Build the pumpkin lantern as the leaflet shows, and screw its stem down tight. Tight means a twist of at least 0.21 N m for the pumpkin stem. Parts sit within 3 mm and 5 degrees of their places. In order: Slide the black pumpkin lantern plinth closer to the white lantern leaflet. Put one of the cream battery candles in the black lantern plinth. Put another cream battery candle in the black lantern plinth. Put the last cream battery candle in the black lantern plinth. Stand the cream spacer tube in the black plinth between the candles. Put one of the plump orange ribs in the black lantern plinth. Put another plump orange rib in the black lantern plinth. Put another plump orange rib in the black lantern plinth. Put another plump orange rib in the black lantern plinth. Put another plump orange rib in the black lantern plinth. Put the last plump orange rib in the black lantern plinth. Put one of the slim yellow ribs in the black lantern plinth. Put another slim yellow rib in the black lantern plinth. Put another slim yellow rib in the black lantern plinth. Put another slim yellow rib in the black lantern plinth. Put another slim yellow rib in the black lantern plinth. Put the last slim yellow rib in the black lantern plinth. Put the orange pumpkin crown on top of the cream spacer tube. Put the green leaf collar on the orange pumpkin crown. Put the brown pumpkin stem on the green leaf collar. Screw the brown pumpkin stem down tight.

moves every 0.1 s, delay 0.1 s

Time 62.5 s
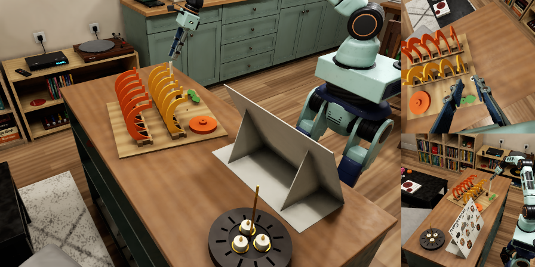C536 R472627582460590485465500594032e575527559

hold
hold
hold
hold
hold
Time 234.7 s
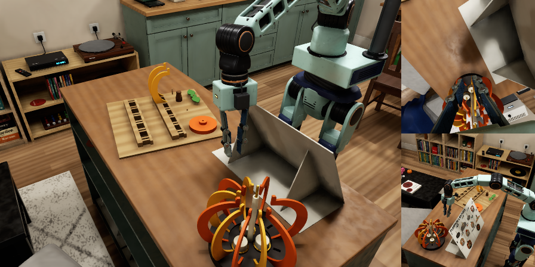C536 R522628421504599488593500536024e581534485

R476497555500481500500
R474497556500481500500
R475497555501481500500
R474498555501481500500
R474498555500481500500
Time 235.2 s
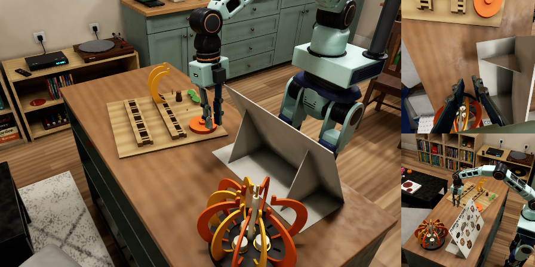C536 R509627451509599490575500566024e572525500

R474499555500482500500
R474499555500482500500
R474499555501481500500
R473499555501481500500
R473499555500482500500
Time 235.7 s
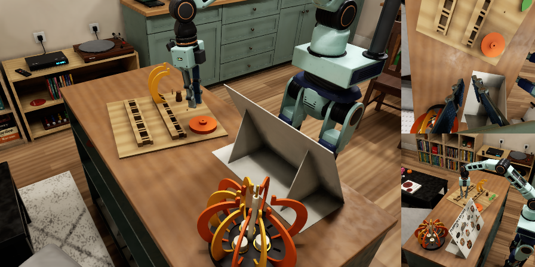C536 R495626481512599494548500588024e563523514

R473499554500482500500
R474499554500482500500
R473500555500481500500
R473500555500482501500
R473500556501482501500
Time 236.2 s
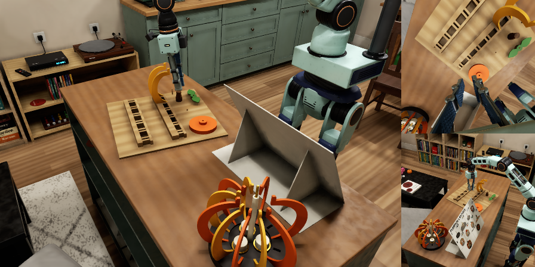C536 R480625510514599498515500599024e553527528

R474499554501482500500
R473499554500482500500
R473500554500482500500
R475499551500483501500
R477500547500484501500
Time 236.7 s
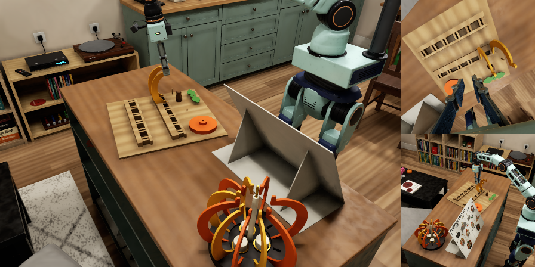C536 R466625540514599502481500598024e544539542

R482500536500488501500
R488501524501492500500
R494500511501496500500
hold
hold
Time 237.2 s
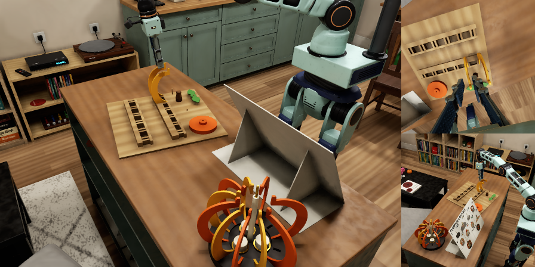C536 R459625554513599504466500594024e538554550

hold
R501508500
R502517500501500500500
R502525501
R502528501501500501500
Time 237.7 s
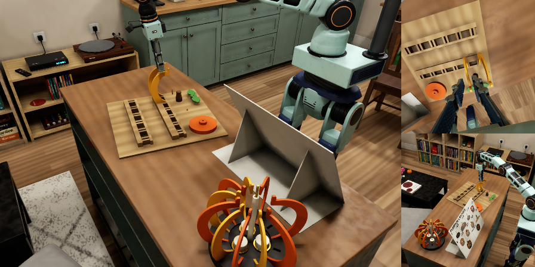C536 R460630554513599505465500594024e538554550

R501525501
R501517500
R501509500
R500502500
hold
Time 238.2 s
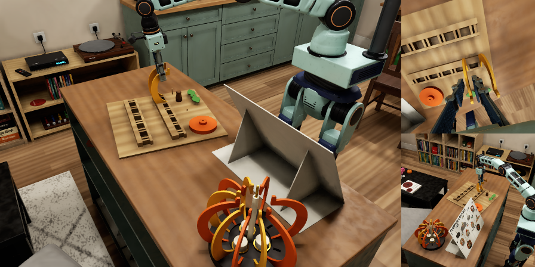C536 R461639554512599506466499594024e538554549

R500500500500500500476
hold
hold
hold
hold
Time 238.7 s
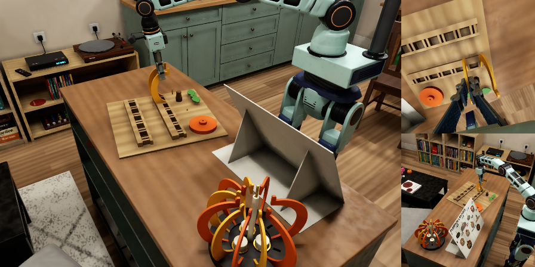C536 R461639554512599506466499594005e538554549

hold
hold
hold
R500493500
R500486500
R500481500
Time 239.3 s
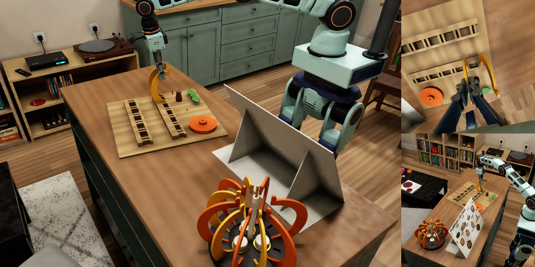C536 R461638554513599506466499594005e538553549

R501481498500499500500
R505484491500496500500
R510488482499492501500
R518488469499485501500
R524486459499481502500
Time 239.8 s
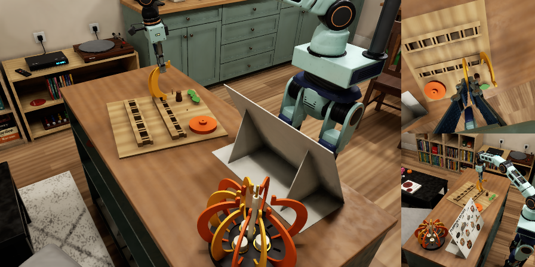C536 R463630550511599506460499592005e541544547

R527486453499478502500
R529487452498477502500
R529488451497477501500
R529488451497477501500
R530489449497476501500
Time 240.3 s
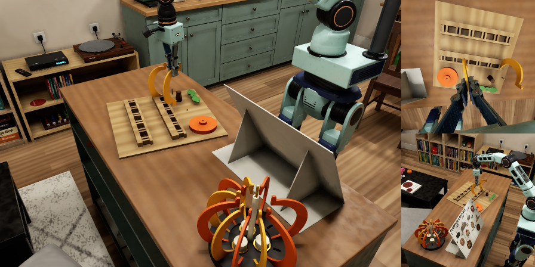C536 R477623526505600506427499568005e555522538

R530491449497476501500
R529492451497477501500
R530492450497477501500
R531492450497476500500
R531492450497476500500
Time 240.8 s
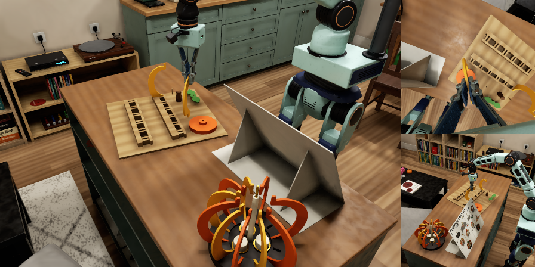C536 R493618499500600502405499530005e566512532

R531493450496477500500
R531494451496477500500
R532495451497476499500
R532496451497477499500
R533496450496477499500
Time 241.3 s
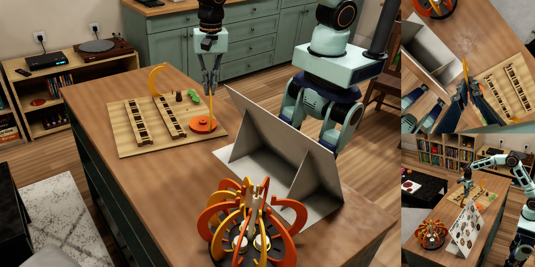C536 R510614472500600497401500486005e571509526

R533496451496477499500
R533497452497477499500
R534498452497477499500
R532498455497479499500
R528498459497480499500
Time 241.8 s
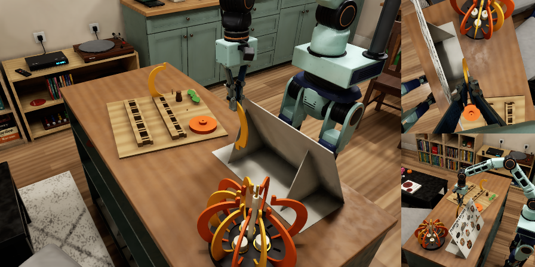C536 R528613445504600492416500445005e573511517

R521498469497485499500
R514499479498490499500
R507499490499495499500
hold
hold
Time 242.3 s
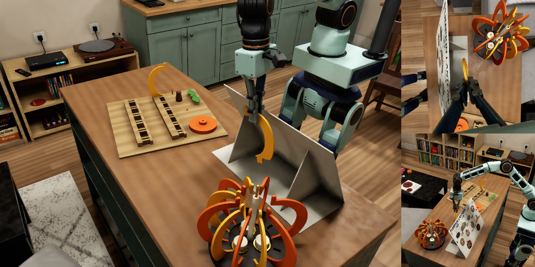C536 R538612431508599491432499427005e572516510

R500500501
hold
B500503500
B501506500
B501506500
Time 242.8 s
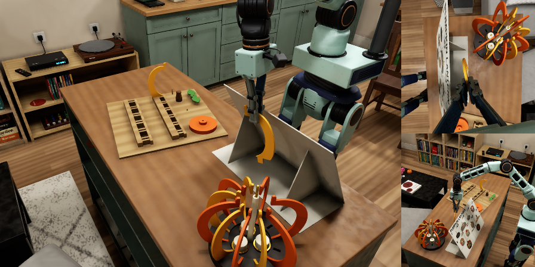C536 R538612430508599491432499427005e573516510

hold
hold
hold
hold
hold
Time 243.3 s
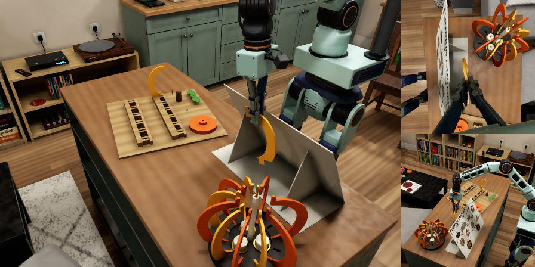C536 R539612429508599491432499427005e573516509

R506501491500494500500
R512503480500488500500
R519506468501480501500
R523507460502474502500
R523509457501471503500
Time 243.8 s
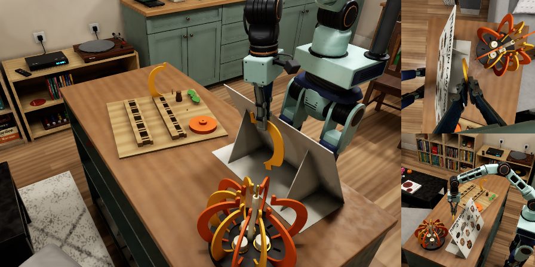C536 R543613421510599493446499416005e573521503

R519511458501469504500
R513513462500468506500
R508516466499467507500
R503519468498466508500
R498521471497466509500
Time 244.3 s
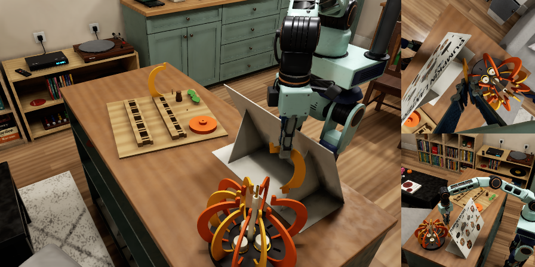C536 R552619400503600500502500400005e578539483

R494521476497470509500
R490520482497475508500
R487518486497481506500
R488515490497487504500
R493508495498493503500
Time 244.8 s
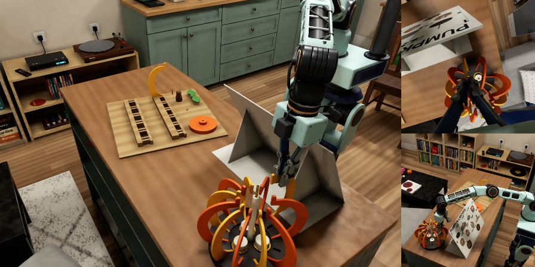C536 R549630388491599495551500414005e582551475

hold
hold
hold
hold
hold
R501501498
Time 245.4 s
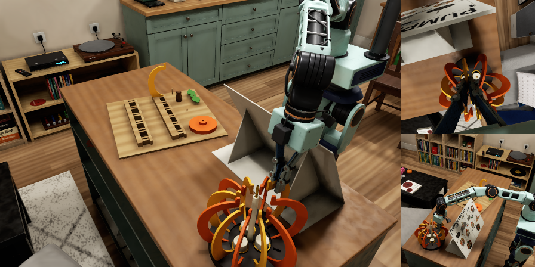C536 R547632387488599492556500417005e582552475

R501502498
R501504498
R500504499
R500504500
R500503500
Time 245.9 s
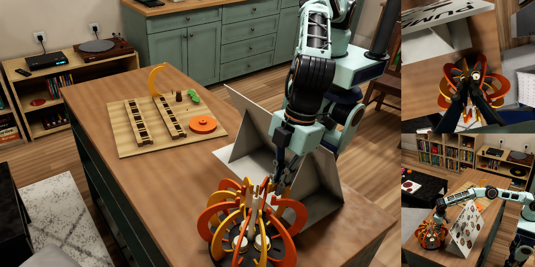C536 R547634386488599493556500417005e582553474

R500502500
R500503500
R500505500
R500507500
R500506500
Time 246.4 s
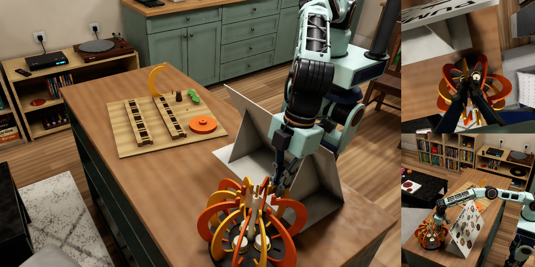C536 R547636386489599493556500417005e582554474

R500504500
R500503500
R500503500
R500502500
R500502500
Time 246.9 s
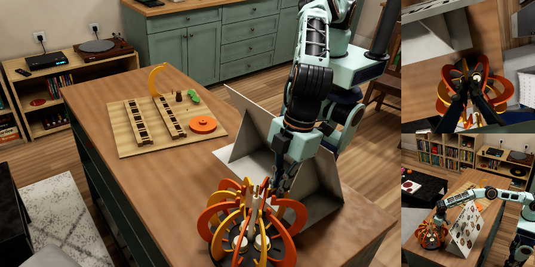C536 R547638386488599493556500417005e582555474

R500502500
R500503500
hold
R500504500
R500505500
R500500500
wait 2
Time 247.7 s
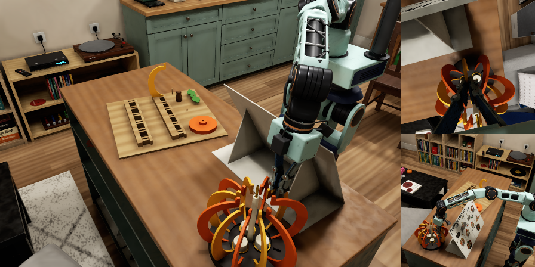C536 R547639386488599492556500417005e581555474

hold
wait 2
R500500500500500500514
R500500500500500500511
hold
hold
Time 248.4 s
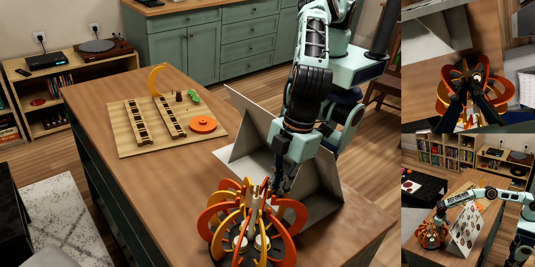C536 R547639386488599492556500417013e581555474

hold
hold
hold
hold
hold
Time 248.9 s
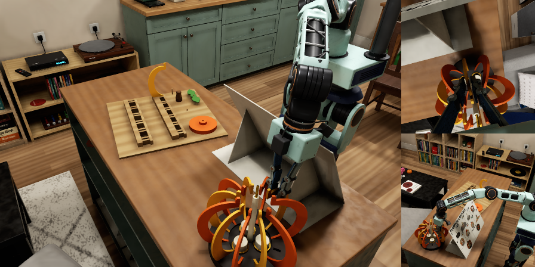C536 R547639386488599493556500417017e581555474

R501491500
R501482501
R500478505500502500500
R497482511500505500507
R492483521500510499500
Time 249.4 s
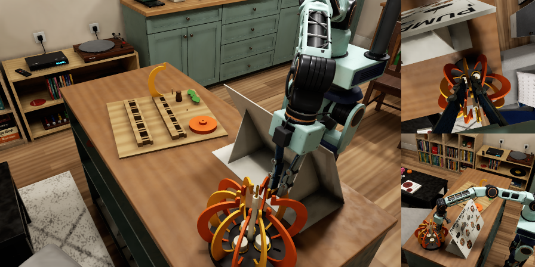C536 R547633387488599493555500417017e582551475

R488482530500515499500
R485482538501518499500
R483482543501521499500
R480483548501525498500
R477485551500527498500
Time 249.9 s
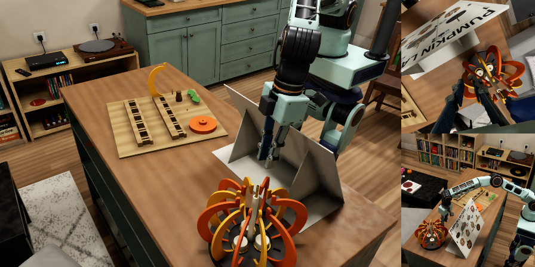C536 R541623404487599496529500404024e577533488

R475489553500528498500
R474491553501529498500
R474494552501530498500
R473497553501530498500
R472498554500530499500
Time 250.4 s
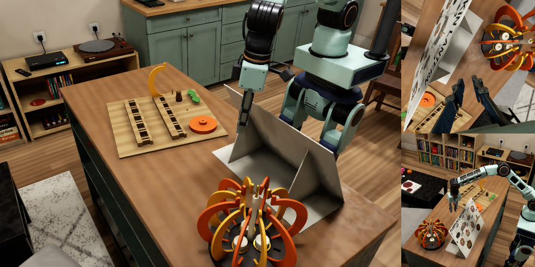C536 R528617432490599501476498403024e574518504

R472499552500529499500
R472500552500529499500
R471502553500530498500
R471502553500530498500
R470502552500530499500
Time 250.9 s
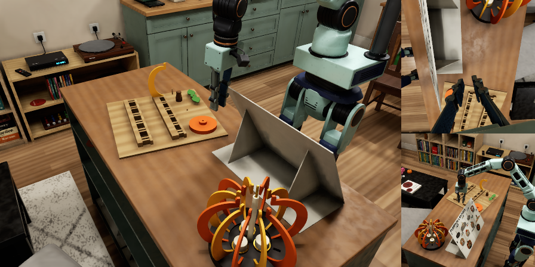C536 R513617461494600504428498430024e572512517

R471503551500528499500
R471504551500528499500
R471504552499528500500
R471504552499528500500
R472503552499528500500
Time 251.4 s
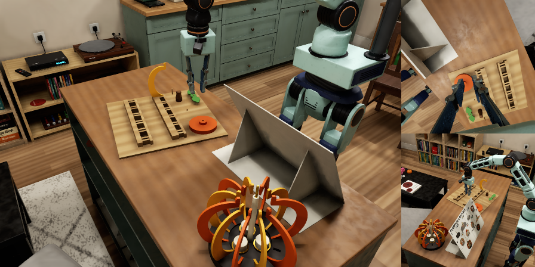C536 R497619489498600505402499478024e567512527

R471504552500528500500
R471505553500528500500
R470504553499528500500
R471504552499527500500
R472504551499526501500
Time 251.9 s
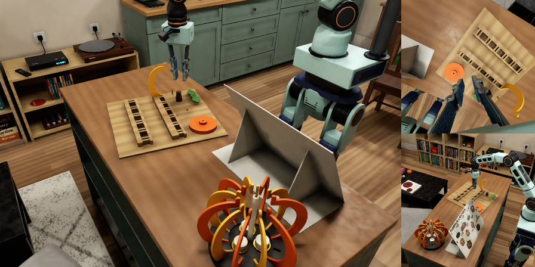C536 R481621518501600504405500531024e559518536

R472505551499527501500
R471504552499527501500
R471505553500527501500
R471505553500527501500
R473504549500525501500
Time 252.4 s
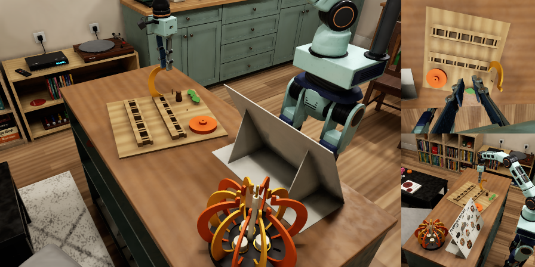C536 R466623546502600501432500574024e549529546

R476504544500523502500
R482503534500518502500
R488502523500512501500
R493501511
hold
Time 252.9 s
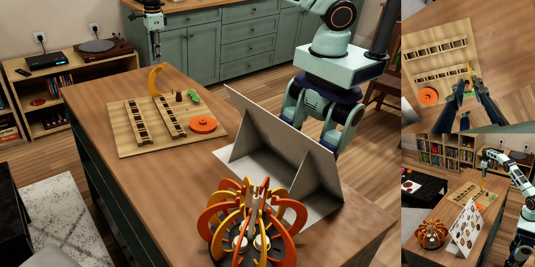C536 R455625567500600500464500593024e541547556

R500500500500500501500
hold
hold
R499509499
R499518499501500500500
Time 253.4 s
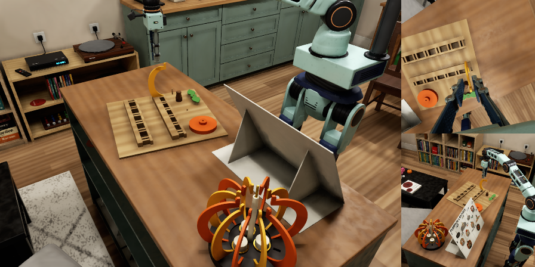C536 R454625568499600500466500594024e541547557

R500526499
R499527500
R500525500
R500519500
R500509500
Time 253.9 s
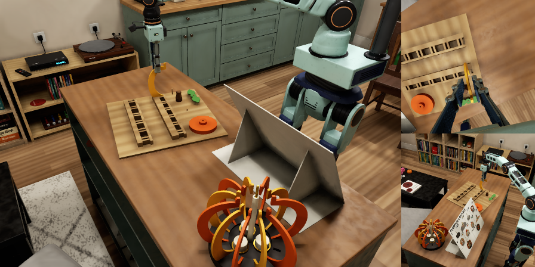C536 R454637568500600501466499594024e540551556

hold
hold
R500500500500500500476
hold
hold
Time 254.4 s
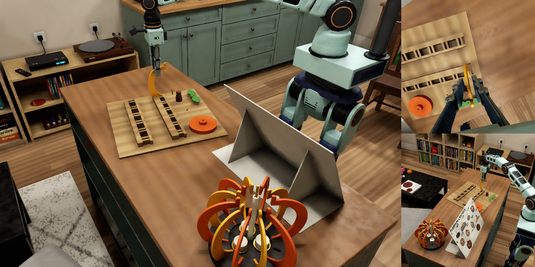C536 R454640568500600501466499594022e540552556

hold
hold
hold
hold
hold
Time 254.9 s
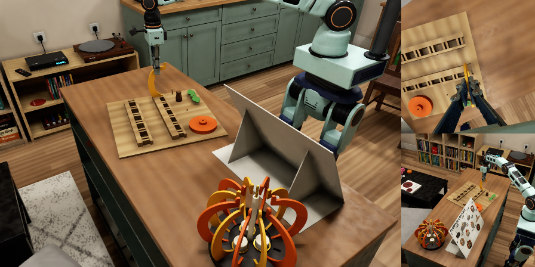C536 R454640568500600501466499594005e540552556

R500493500
R500485500
R500480499
R501481497500499500500
R504484489500496501500
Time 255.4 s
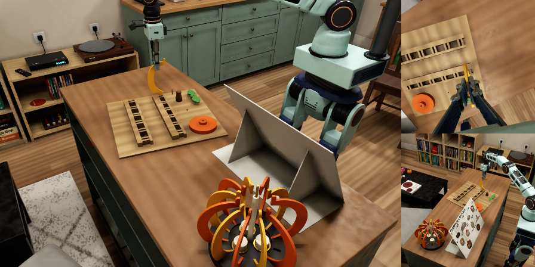C536 R454633568499600501465499594005e540550556

R509488478500492501500
R515487464500486503500
R520485454499482504500
R522483449498480504500
R523483448498479503500
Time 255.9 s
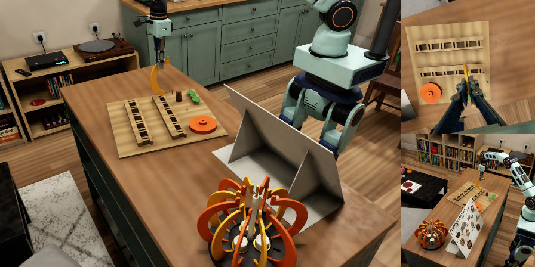C536 R461626551494600499445497583005e548532550

R523484447497479503500
R523484447497479503500
R523484446497478503500
R523484446496478503500
R523484447495479502500
